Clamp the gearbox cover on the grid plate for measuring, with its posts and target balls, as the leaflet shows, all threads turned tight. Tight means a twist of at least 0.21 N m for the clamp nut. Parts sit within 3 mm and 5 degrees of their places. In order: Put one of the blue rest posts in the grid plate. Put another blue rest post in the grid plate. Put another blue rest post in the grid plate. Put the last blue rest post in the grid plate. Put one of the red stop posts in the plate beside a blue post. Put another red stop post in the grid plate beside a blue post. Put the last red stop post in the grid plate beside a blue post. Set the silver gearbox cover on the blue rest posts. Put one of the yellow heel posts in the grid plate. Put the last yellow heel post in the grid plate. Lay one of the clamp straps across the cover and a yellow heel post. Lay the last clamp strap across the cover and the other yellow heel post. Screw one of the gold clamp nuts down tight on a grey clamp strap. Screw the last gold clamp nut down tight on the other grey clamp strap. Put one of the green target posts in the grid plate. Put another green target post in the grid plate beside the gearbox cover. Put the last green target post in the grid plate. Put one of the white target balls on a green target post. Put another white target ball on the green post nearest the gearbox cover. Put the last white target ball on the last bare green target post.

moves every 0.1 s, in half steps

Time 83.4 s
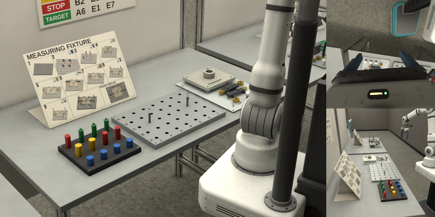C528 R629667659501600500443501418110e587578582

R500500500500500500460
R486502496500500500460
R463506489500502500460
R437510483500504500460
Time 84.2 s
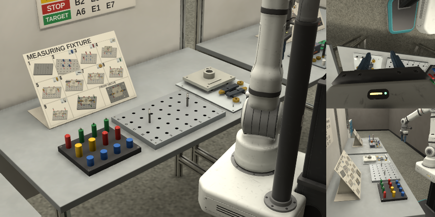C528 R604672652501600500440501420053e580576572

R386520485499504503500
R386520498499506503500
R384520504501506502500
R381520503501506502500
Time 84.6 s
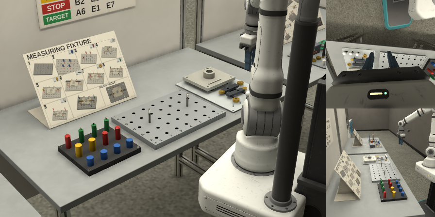C528 R580676652501600500437501422038e577576568

R380520499
R382520492498504501500
R384520485498506501500
R385518477501506502500
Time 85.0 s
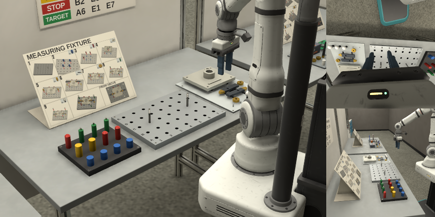C528 R559680650502600500435501424038e575576570

R384518468501506502500
R388518459
R390520454499504503500
R395520448499506503500
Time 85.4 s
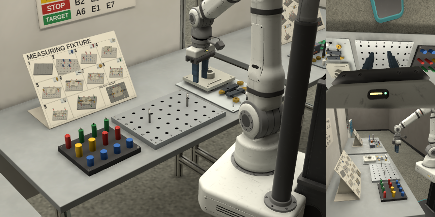C528 R534684641501600500432501427038e572576571

R398522441501506502500
R401522436501506502500
R402524433
R399524443499504503500
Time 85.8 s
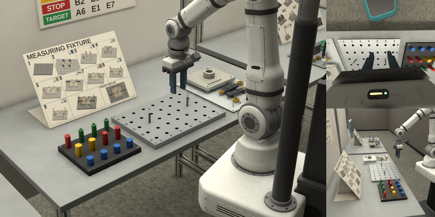C528 R514689628501600501429501429038e567577572

R391524458498506501500
R386524468498506501500
R385526470499506503500
R391526470499504503500
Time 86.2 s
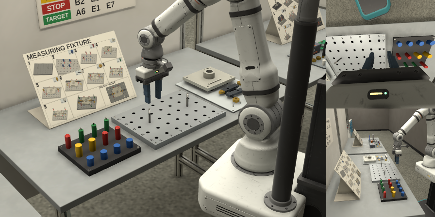C528 R491694621501600500426501432038e555579578

R399526474499504503500
R415524479500504500500
R436522483
R461516490501502502500
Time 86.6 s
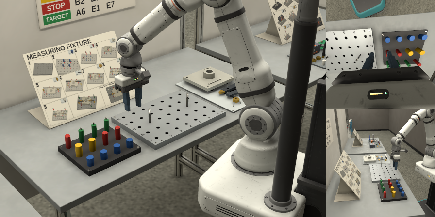C528 R476699616501600500425501434038e542584581

hold
R496502499
R500500500
hold
R499514496
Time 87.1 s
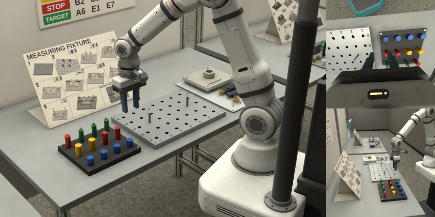C528 R474699616500600500425500434038e540585581

R498538486
R494568475
R492588469
R494588470498502501500
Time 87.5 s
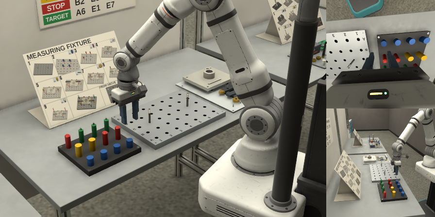C528 R473711612500600500425500434038e533588582

R497572478
R498544486
R498518494
hold
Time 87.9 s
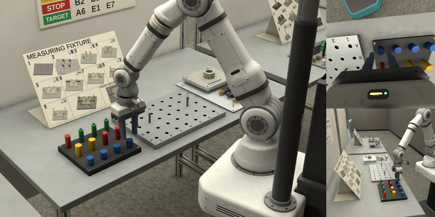C528 R473722609500600499424500435038e527592584

hold
hold
R500504500
R502518499
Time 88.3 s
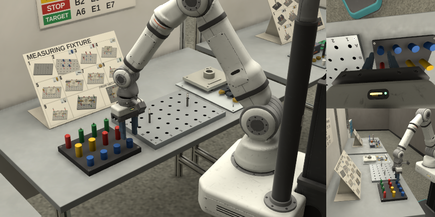C528 R473722609500600500424499435038e527592584

R501534497
R501544497
R500544500
R502528499
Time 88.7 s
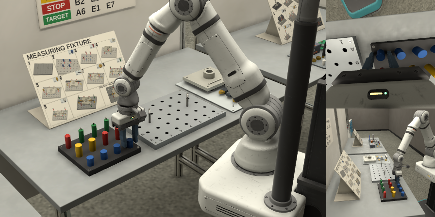C528 R473731608500600499424500435038e522595586

hold
hold
R500498500502500499462
hold
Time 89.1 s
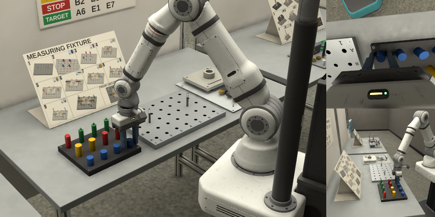C528 R473731608500600500424500435035e521596586

hold
R500500500
hold
hold
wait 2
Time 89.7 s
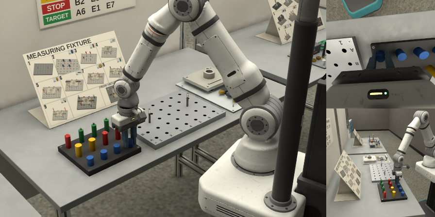C528 R473731608500600500424500435023e521596586

R500468500
R501436504
R510420518
R521428539
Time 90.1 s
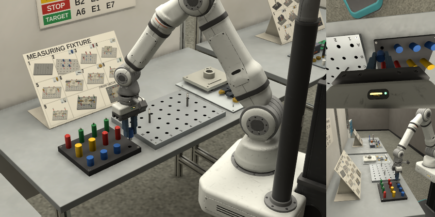C528 R474719610500600500424500435023e528591584

R533440567
R541452587
R549464598
R550474601500500500500
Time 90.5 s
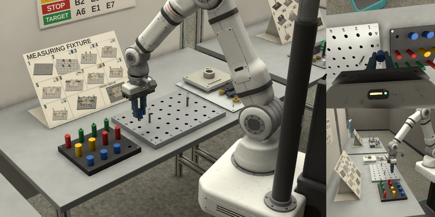C528 R483710628500600500424500435023e537588588

R551482603
R551488603
R551494605
R551500605
